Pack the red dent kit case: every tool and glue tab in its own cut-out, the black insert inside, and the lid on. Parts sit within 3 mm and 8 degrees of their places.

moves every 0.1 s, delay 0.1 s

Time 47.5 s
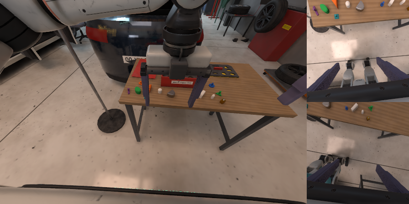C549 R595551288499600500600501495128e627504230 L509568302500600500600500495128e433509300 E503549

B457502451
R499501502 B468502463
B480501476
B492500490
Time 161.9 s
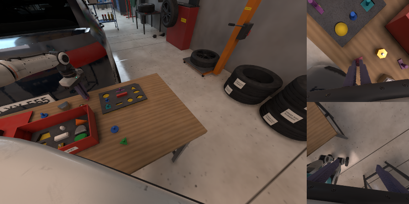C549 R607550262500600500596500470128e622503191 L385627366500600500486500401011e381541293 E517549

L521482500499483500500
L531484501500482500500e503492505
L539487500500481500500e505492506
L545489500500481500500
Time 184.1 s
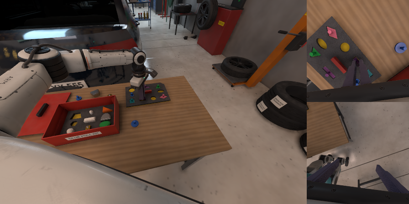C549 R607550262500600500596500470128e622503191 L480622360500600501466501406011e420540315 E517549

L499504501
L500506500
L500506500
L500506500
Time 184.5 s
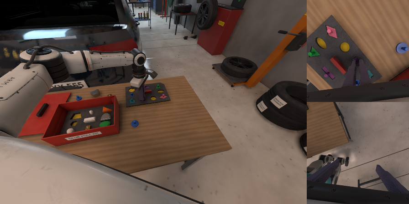C549 R607550262500600500596500470128e622503191 L480624360500600500467501406011e420541315 E517549

L500505501
hold
L500501500
hold
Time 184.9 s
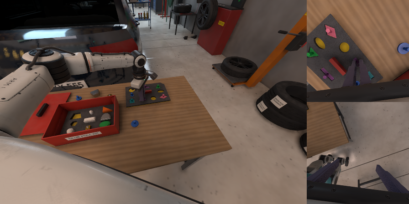C549 R607550262500600500596500470128e622503191 L480626360500600500467501406011e421542315 E517549

hold
L500502500
L500503500500500500514
L500502500500500500509
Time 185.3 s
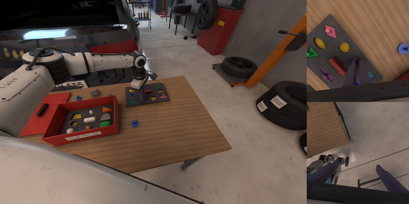C549 R607550262500600500596500470128e622503191 L480626360500600501467501406011e420542315 E517549

hold
hold
hold
hold
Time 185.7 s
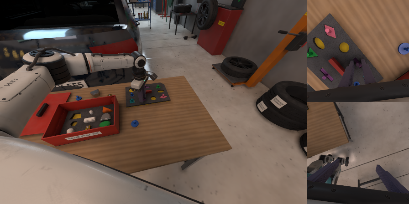C549 R607550262500600500596500470128e622503191 L480627360500600501467501406021e421543315 E517549

hold
hold
L499490499500497500500e498492500
L499480495500493500500e495486500
L497477483500488500500
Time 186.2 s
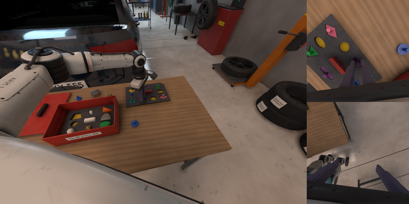C549 R607551262500600500596500470128e622503191 L479624359500600501470501405020e420542315 E517549

L494482468500484500526
L491488458500483500500
L490494451499484500500
L490498448499484500500
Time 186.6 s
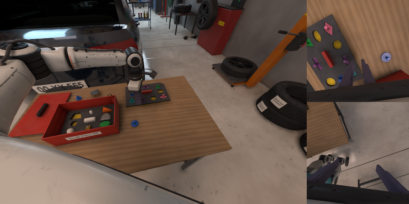C549 R607550262500600500596500470128e622503191 L476617345500600502493502400035e411537313 E517549

L490502448499484500500e477498490
L491506451498483500500e482499491
L492508458498483500500
L495508474499487500500
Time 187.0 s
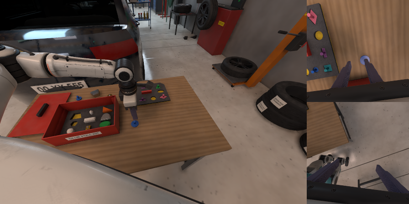C549 R607550262500600500596500470128e622503191 L472618323500600501518501402046e400536308 E517549

L498506488499491500500
L499504495499494500500
hold
L500501499
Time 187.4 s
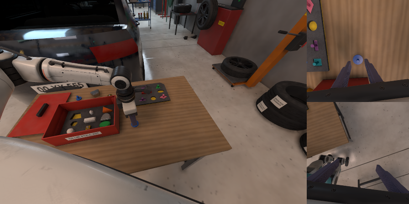C549 R607550262500600500596500470128e622503191 L471620318500600501530501405046e398538307 E517549

hold
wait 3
L500509500500499500500
L500517501
L500517501
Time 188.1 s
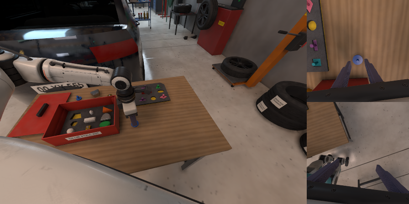C549 R607550262500600500596500470128e622503191 L471622318500600501531500405046e398538307 E517549

L500513501
L500508500500500500500
hold
hold
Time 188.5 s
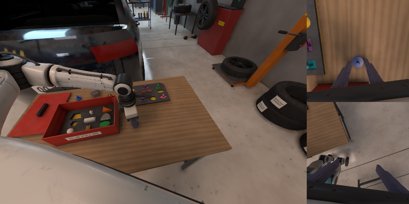C549 R607550262500600500596500470128e622503191 L471628318500600500531500405046e399541307 E517549

L500500500500500500460
L500500500500500500460
L500500500500500500460
L500500500500500500460
L500500500500500500480
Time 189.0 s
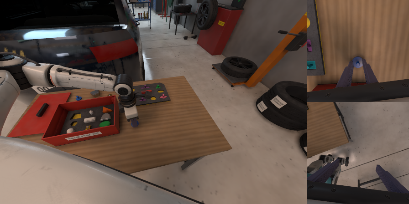C549 R607550262500600500596500470128e622503191 L471628318500600500531500405020e399541307 E517549

hold
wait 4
L499493507500497500500
L497486516500494500500
L495484529500492500500
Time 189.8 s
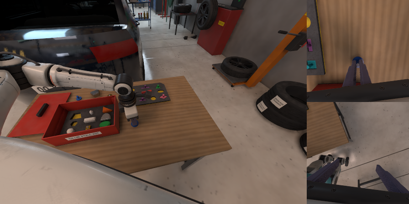C549 R607550262500600500596500470128e622503191 L471627319500600500533500405011e399541307 E517549

L492485539500492500500e501491501
L491486545500493500500e505492503
L491487546501494500500e507495504
L491489546501494500500e509495506
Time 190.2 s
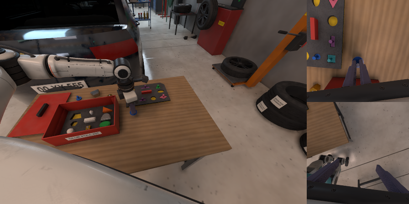C549 R607550262500600500596500470128e622503191 L468620335500600500543500410011e399538308 E517549

L491491547501494500500
L491493547501495500500
L491494547501495501500
L491496547501494501500
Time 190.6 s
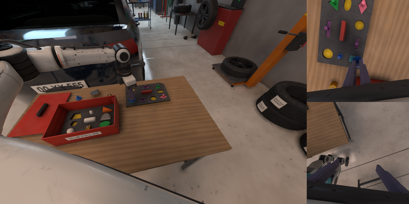C549 R607550262500600500596500470128e622503191 L464616355501600500551499414011e405536310 E517549

L491500547501494500500
L491506545501493500500
L492511541502492501500
L495515528502493501500
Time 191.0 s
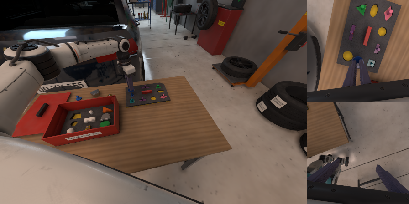C549 R607550262500600500596500470128e622503191 L460616376501600499559499419011e417539315 E517549

L498516515502495500500
L498512507501497500500
L499507503
L500503501
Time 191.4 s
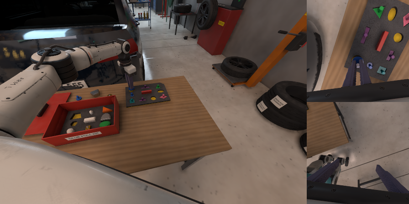C549 R607550262500600500596500470128e622503191 L458621384500600501565500424011e426543316 E517549

hold
hold
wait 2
L500502500500499500500
L499505500
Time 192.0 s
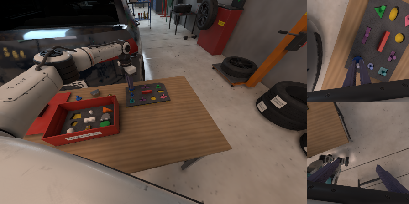C549 R607550262500600500596500470128e622503191 L458622384500600501566500424011e427543317 E517549

L499506500
L500506500
L501506500
L500505500
